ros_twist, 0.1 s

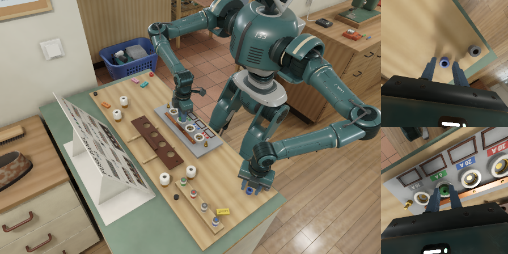R 407 -33 50, 0 0 -100, 20 98 0, 23. L 406 395 35, -1 0 -100, -50 86 0, 39. Base. Camera 910 639 873, -44 -53 -73, -80 59 5

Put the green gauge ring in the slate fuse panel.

right_twist: {linear: {x: 0.003, y: -0.002, z: 0.003}, angular: {x: 0.00, y: 0.00, z: 0.00}}
right_gripper: {position: 0.037}
left_twist: {linear: {x: -0.002, y: 0.001, z: -0.004}, angular: {x: 0.00, y: -0.04, z: 0.00}}
left_gripper: {position: 0.009}
cmd_vel: {linear: {x: 0.000, y: 0.000}, angular: {z: 0.00}}
